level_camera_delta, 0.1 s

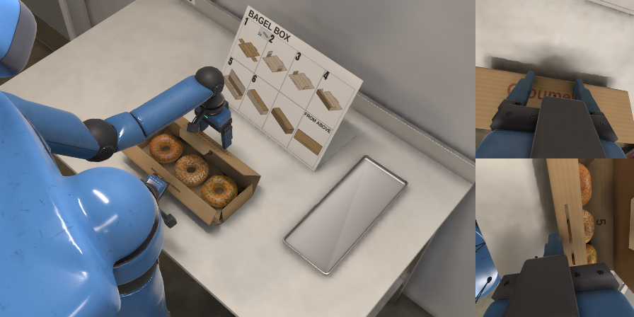R -202 1307 845, 16 77 62, 55 -59 59, 0. L -59 1268 1005, 4 100 4, 73 0 -68, 80. Base. Camera 1356, 0 81 59, 100 0 0

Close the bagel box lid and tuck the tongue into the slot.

R503496504502500499500 L497499496500500500500 B500500500
